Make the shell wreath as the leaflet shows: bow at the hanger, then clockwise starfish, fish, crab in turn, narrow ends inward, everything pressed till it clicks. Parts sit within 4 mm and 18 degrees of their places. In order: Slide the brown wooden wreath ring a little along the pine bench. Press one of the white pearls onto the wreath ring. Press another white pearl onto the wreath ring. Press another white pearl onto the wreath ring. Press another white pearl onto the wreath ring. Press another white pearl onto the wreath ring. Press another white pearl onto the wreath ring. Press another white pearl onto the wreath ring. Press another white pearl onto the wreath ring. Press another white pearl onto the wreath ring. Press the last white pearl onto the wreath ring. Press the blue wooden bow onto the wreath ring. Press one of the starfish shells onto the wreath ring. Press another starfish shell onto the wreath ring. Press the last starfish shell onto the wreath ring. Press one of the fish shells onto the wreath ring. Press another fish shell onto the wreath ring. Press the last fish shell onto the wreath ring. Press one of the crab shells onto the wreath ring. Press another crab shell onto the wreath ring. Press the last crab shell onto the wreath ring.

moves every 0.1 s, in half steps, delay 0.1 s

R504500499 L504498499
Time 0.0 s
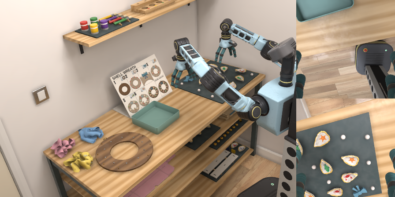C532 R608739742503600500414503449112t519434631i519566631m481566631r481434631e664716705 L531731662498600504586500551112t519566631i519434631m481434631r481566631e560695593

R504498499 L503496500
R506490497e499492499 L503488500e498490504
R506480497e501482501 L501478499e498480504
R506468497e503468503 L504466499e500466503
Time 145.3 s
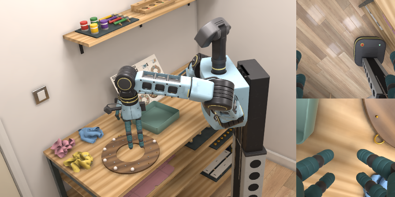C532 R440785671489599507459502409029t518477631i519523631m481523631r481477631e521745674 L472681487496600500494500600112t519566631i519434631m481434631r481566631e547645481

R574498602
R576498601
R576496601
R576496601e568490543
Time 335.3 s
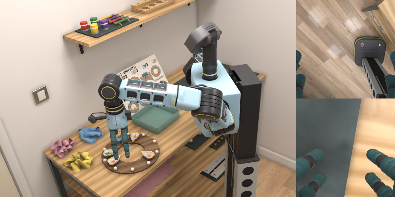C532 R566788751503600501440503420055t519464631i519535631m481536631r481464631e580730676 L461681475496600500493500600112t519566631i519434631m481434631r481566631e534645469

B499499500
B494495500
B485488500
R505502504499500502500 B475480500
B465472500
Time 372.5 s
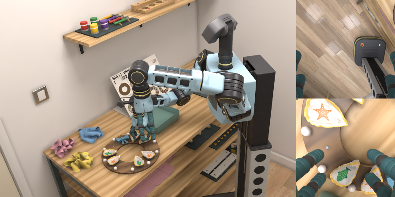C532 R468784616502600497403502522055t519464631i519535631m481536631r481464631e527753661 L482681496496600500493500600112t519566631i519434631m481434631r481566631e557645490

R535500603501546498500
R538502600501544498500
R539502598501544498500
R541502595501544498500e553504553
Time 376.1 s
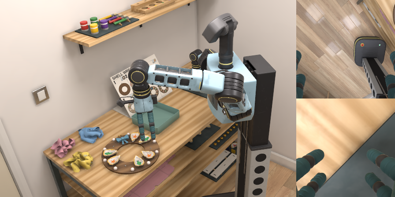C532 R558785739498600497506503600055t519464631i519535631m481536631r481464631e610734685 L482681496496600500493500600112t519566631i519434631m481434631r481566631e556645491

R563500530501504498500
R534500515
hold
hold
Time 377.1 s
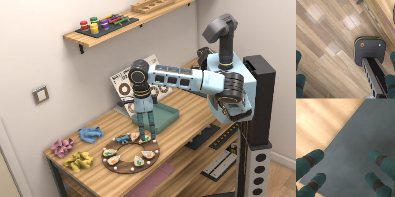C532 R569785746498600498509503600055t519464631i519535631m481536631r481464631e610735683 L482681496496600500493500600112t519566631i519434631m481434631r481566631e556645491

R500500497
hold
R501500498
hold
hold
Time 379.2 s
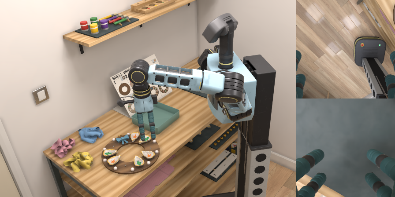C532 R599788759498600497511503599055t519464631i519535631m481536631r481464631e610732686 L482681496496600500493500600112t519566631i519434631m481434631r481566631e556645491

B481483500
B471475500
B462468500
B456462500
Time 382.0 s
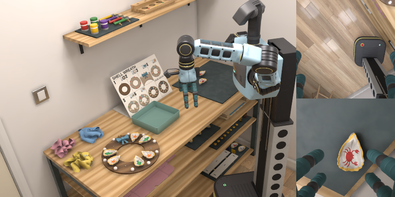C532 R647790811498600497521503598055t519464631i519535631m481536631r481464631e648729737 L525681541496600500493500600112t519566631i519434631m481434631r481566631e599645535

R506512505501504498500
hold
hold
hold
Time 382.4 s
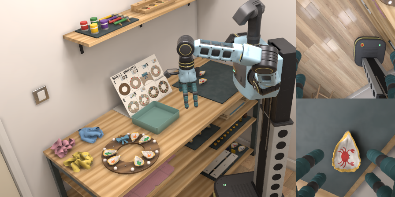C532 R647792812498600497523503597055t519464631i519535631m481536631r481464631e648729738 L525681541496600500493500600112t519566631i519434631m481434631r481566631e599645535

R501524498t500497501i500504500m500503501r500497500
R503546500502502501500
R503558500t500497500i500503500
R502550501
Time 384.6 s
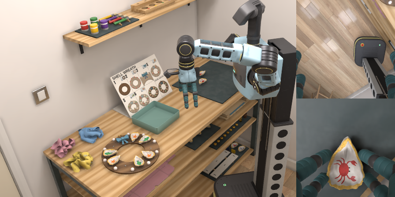C532 R647802812498600498524502597033t519475630i519524630m481531631r481468631e644732739 L525681541496600500493500600112t519566631i519434631m481434631r481566631e599645535

R490430490500498500500i500496499m500490498
R474414484t500502500r500511498
R445414473500496500500
R418426462500496500500
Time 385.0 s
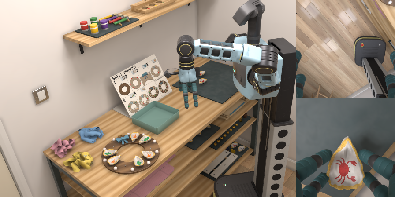C532 R644789810498600499522502597032t519476630i519524630m481531631r481468631e649731735 L525681541496600500493500600112t519566631i519434631m481434631r481566631e599645535

R394450450499494502500m500490498
R382470443497494500500
R377486439
R375494435497496500500
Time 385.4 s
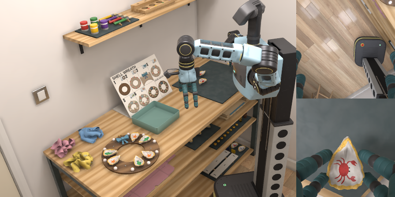C532 R628782802499600499520501598032t519476631i519524630m481531631r481468631e650734731 L525681541496600500493500600112t519566631i519434631m481434631r481566631e599645535

R376500433499494502500
R379502430
R381502427497494503500
R383500426
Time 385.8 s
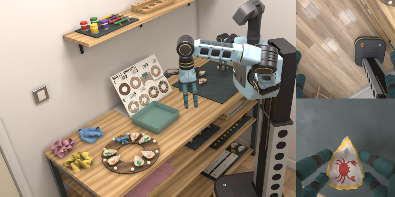C532 R605782789499600499517501599032t519476631i519524630m481531631r481468631e647740727 L525681541496600500493500600112t519566631i519434631m481434631r481566631e599645535

R382498423497494503500e481512508
R385498420499494502500t500502499e485502516
R389500415499494502500e485500519
R391502412499494502500e481494526
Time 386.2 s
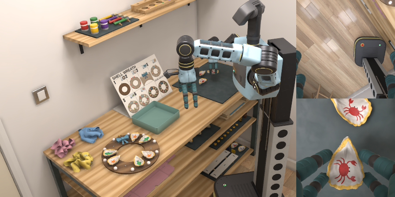C532 R585782776499600499513501599032t519476630i519524630m481531631r481468631e643742729 L525681541496600500493500600112t519566631i519434631m481434631r481566631e599645535

R395502410e475494531
R398500410497494503500e472486541
R399498408e462490544
R401496407497494503500e453482555
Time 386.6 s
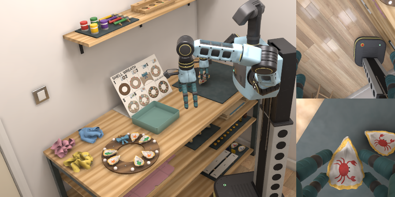C532 R567783761499600499510501599032t519476630i519524630m481531631r481468631e639740735 L525681540496600500493500600112t519566631i519434631m481434631r481566631e599645535

R403496404499494502500e442484553
R406496400e434476560
R410498399499496502500e422482552
R412500396497496500500
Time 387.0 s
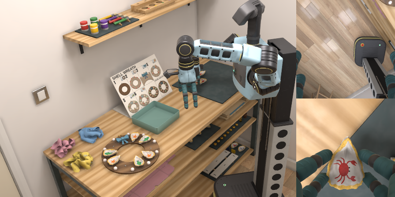C532 R551782744499600499507501600032t519476630i519524630m481531631r481468631e628737745 L525681541496600500493500600112t519566631i519434631m481434631r481566631e599645535

R415500392496494502500
R416498391497494503500e394486533
R421496387497494503500e390486524
R427496387499494502500
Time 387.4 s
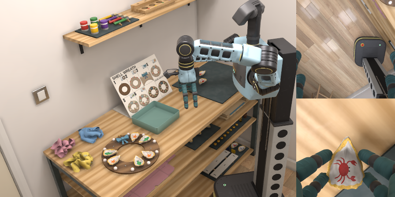C532 R537783726499600499504501600032t519476630i519524630m481531631r481468631e610736750 L525681540496600500493500600112t519566631i519434631m481434631r481566631e599645535

R430498387
R433500386499496502500
R432500381497496503500e394528450
R433500376497494503500e391514448
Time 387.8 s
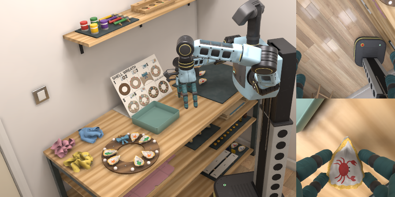C532 R527783709500600499502501600032t519476630i519524630m481531631r481468631e596739747 L525681541496600500493500600112t519566631i519434631m481434631r481566631e599645535

R433500376497494503500e394512437
R436500376499494502500e402520421
R440500374499494502500t500501500
R445500371499494502500
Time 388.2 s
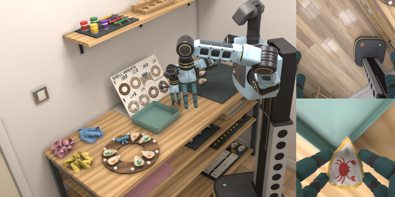C532 R514783685500600499498501600032t519476630i519524630m481531631r481468631e574743732 L524681540496600500493500600112t519566631i519434631m481434631r481566631e599645535

R449500369
R453500367499494502500
R455500368
R455500371500494503500
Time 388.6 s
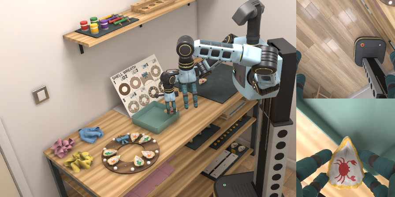C532 R506784663500600498495502600033t519475630i519524630m481531631r481468631e562745714 L525681540496600500493500600112t519566631i519434631m481434631r481566631e599645535

R459500372499494504500
R464502376
R473508393497496503500
R481512418499496502500e475474429
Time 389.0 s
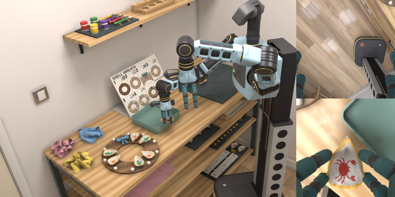C532 R500784644500600499492501600033t519475630i519524630m481531631r481468631e556742700 L525681540496600500493500600112t519566631i519434631m481434631r481566631e599645535

R489512453
R495506478
hold
hold
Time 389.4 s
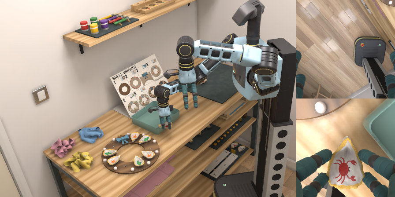C532 R498786635500600498491502600033t519475630i519524630m481531631r481468631e553739690 L525681540496600500493500600112t519566631i519434631m481434631r481566631e599645535

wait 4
R502498504
hold
R502498504
hold
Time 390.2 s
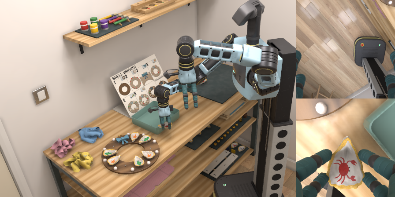C532 R498786635499600498491502600033t519475630i519524630m481531631r481468631e553739691 L525681540496600500493500600112t519566631i519434631m481434631r481566631e599645535

hold
B503503500
B512510500
B524520500
B534529500
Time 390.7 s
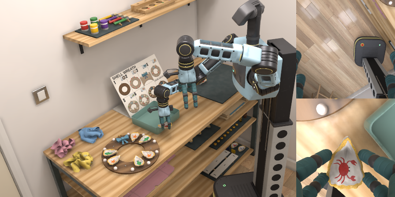C532 R496785634499600498491502600033t519475630i519524630m481531631r481468631e549739686 L523680539495600500493500600112t519566631i519434631m481434631r481566631e594645530

B540535499
B543537499
B540534500
B532528500
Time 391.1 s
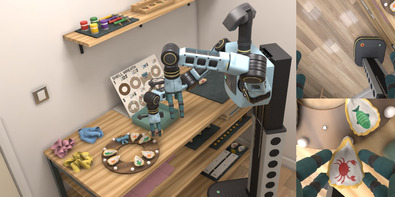C532 R481786619500600498491502600033t519475630i519524630m481531631r481468631e537739674 L507682523496600500493500600112t519566631i519434631m481434631r481566631e582645518

B521518500
R510494510
hold
hold
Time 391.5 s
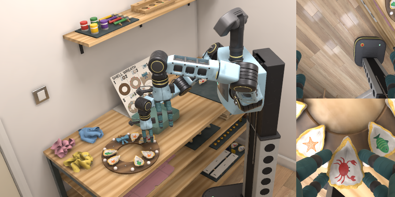C532 R472786610500600498491502600033t519475630i519524630m481531631r481468631e529739666 L499682514496600500493499600112t519566631i519434631m481434631r481566631e575644509

hold
hold
hold
hold
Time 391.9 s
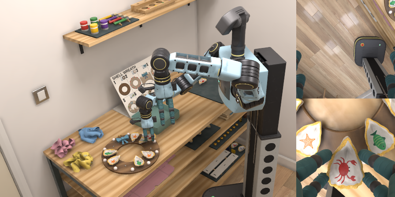C532 R473786611499600498491502600033t519475630i519524630m481531631r481468631e528739665 L500681515496600500493500600112t519566631i519434631m481434631r481566631e574645509

hold
hold
hold
hold
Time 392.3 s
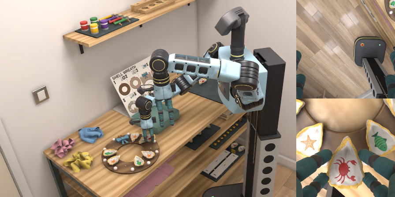C532 R473786610499600498491502600033t519475630i519524630m481531631r481468631e528739665 L500681515496600500493500600112t519566631i519434631m481434631r481566631e574645509

R500502500
R501516498
R501530496
R501542496499500502500
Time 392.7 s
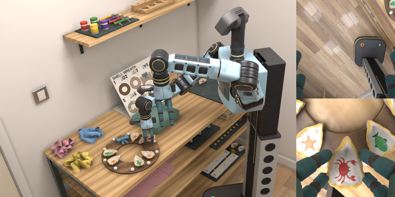C532 R473787610500600498491502600033t519475630i519524630m481531631r481468631e529739665 L500681515496600500493500600112t519566631i519434631m481434631r481566631e574645509

R501544498
R502534501
R502522501
hold
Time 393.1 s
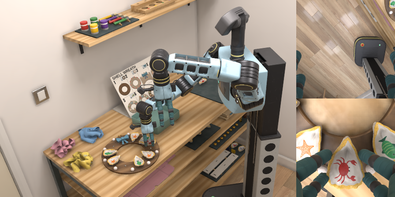C532 R473794609499600498491502600033t519475630i519524630m481531631r481468631e530740664 L500681515496600500493500600112t519566631i519434631m481434631r481566631e574645509

hold
hold
hold
R503500503t499506499i500490498m500484497r500518496
R505504504t499511497i500483495m500476494r500526493
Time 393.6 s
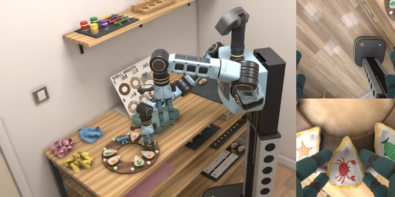C532 R473795609499600498491502600033t519475630i519524630m481531631r481468631e530740664 L500681515496600500493500600112t519566631i519434631m481434631r481566631e574645509

R505508504i500482495m500476493r500526492
R503512505m500476493r500526492
R502514504t500510497
R502514504i500483494
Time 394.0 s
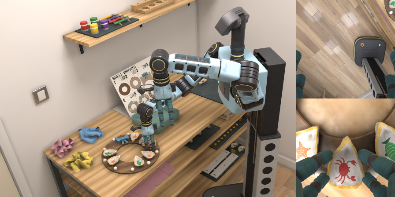C532 R473797609499600498491502600030t518477630i519523630m481530631r481469631e530741664 L500681515496600500493500600112t519566631i519434631m481434631r481566631e574645509

R503514503
R503514503
R503514503
R503510503
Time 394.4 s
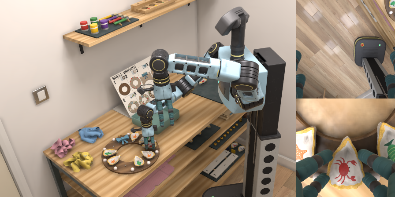C532 R473800610499600498491502600030t519477630i519523630m481530631r481469631e531742663 L500681515496600500493500600112t519566631i519434631m481434631r481566631e574645509

R503508503
R503506503
R503506503
R503506503
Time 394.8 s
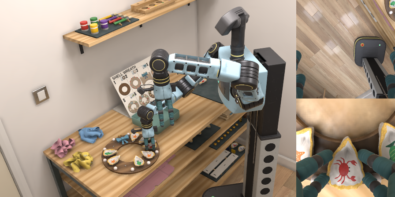C532 R473801610499600498491502600030t519477630i519523630m481530631r481469631e531742663 L500681515496600500493500600112t519566631i519434631m481434631r481566631e574645509

R503508503
R504508501
R503498503
hold
hold
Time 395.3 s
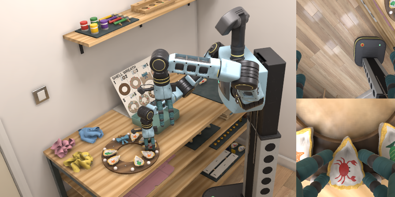C532 R473801610499600498491502600030t519477630i519523630m481530631r481469631e531742663 L500681515496600500493500600112t519566631i519434631m481434631r481566631e574645509

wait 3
R503498500t500505498i500491497m500487497r500513497
R503496500t500501500i500501500m500501500r500501500
R501494498t500498500i500502500m500502500r500498500
R500490500t500496500i500504500m500504500r500496500
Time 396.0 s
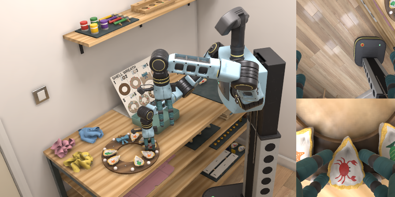C532 R473801610499600498491502600032t519476630i519525630m481532631r481468631e531742663 L500681515496600500493500600112t519566631i519434631m481434631r481566631e574645509

R500470500t500489500i500510500m500506500r500492500
R502448504500502500500t500490501i500511500m500507500
R512428520500510500500i500508500m500504500r500498500
R526418541500520500500t500497501m500499500r500502500
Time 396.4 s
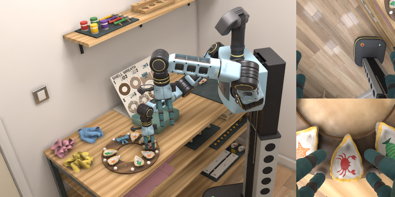C532 R473794610499600497493502600053t519466631i519535631m481539631r481462631e531741665 L500681515496600500493500600112t519566631i519434631m481434631r481566631e574645509

R545432572500532500500m500497500
R560452597500538500500t500499500
R571478616501542498500e556536599
R573492623501544498500i500500501
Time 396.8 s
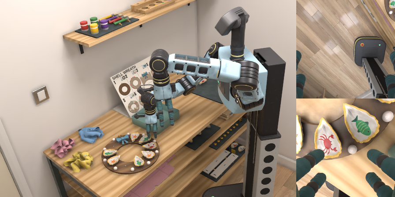C532 R481784624497600497512503599055t519465631i519536630m481536631r481464631e537747679 L500681515496600500493500600112t519566631i519434631m481434631r481566631e574645509

R573500626501544496500
R570500626501544496500
R571500629503544497500
R569502628501544498500
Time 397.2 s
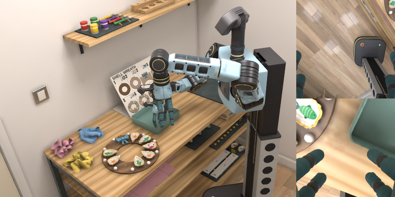C532 R492784645497600497537504593055t519464631i519536631m481536631r481464631e551751695 L500681515496600500493500600112t519566631i519434631m481434631r481566631e574645509

R570504626501544498500
R572506625503544497500e597484583
R572506625503544497500
R573504626503544497500
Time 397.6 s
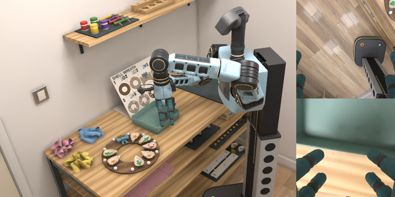C532 R504785667497600498560504580055t519464631i519536631m481536631r481464631e568749710 L500681515496600500493500600112t519566631i519434631m481434631r481566631e574645509

R573502626501544498500
R574500629501544498500
R572498627501544498500
R572498627503544500500
